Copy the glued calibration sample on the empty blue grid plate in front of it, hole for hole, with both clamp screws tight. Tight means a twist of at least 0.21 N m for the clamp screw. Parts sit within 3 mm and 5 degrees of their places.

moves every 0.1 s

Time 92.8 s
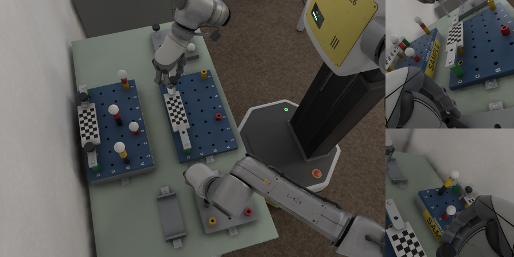C562 R485690390500600501429501430023t515528634i526567635m507569635r489545564e500662497 L506719320500600500565500424013t516465635i526437636m506436635r489455565e599647267

R513499450499495501500t501505499
R513501451499495500500t501506499i499496499 Lt501494498
R512503454499496500500t501507499e496499456 Lm500502499r500500499
R511507460499496500500
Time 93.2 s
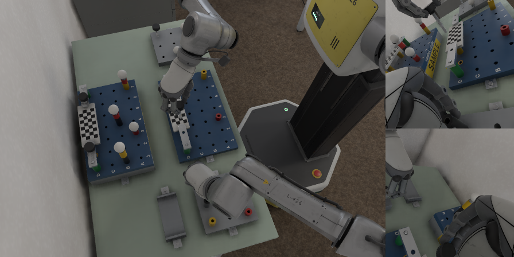C562 R490691368500600501434501425023t515529634i526567636m507569635r489545565e497663475 L506719320500600500565500424013t516465634i526437636m506436635r489455564e599647267

R509511469499497500500r500500499
R505513483499498501500i499495499m500498499
R502513495
R501509501
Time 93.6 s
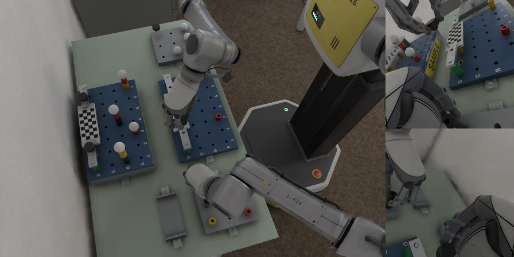C562 R492697362500600501436500423022t515529634i526567636m507569635r489545564e498666468 L506719320500600500565500424013t516465634i526437636m506436635r489455564e599647267

R500503502499500500500
hold
hold
L501499501
